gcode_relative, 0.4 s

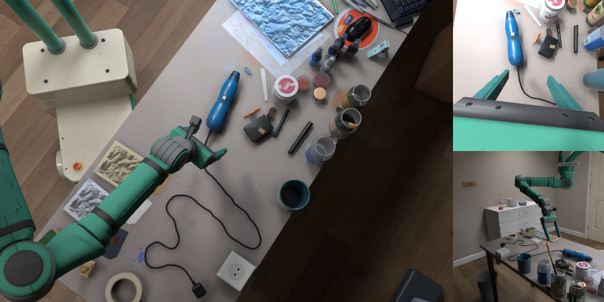R 201 504 138, -26 38 -89, 76 64 5, 99. Camera 477 494 1353, -19 4 -98, 18 98 1

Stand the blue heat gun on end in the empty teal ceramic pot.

G91 G1 X-67.5 Y19.1 Z-12.3 A6.0 B0.2 C14.3 S102.8
